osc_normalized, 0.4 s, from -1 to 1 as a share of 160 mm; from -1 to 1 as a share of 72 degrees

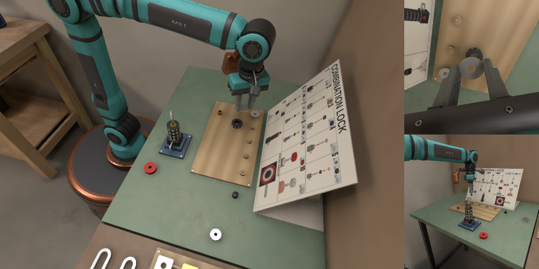R 575 -233 133, 0 1 -100, -99 -17 -1, 33. Camera 406 -769 655, 4 63 -78, 100 -6 0

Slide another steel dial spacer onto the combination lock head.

[-0.510, -0.102, 0.212, -0.002, 0.003, -0.094, 0.51]
